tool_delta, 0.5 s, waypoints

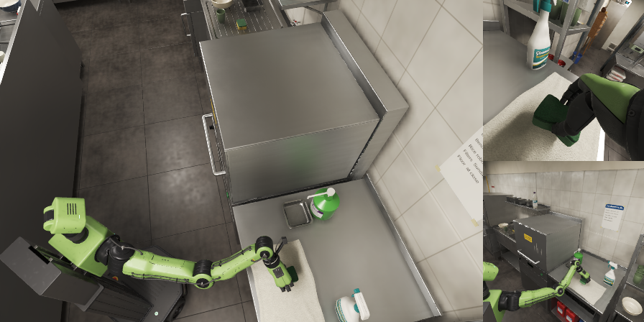R 152 1318 241, 21 97 8, 39 -1 -92, 43, tips 16 13 125, 21 72 125, 4 72 126, -13 68 122. Camera 1403, -2 85 53, 100 3 0

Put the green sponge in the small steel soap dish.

R582402477516504436486t499506500i500498500m500498500r500497499
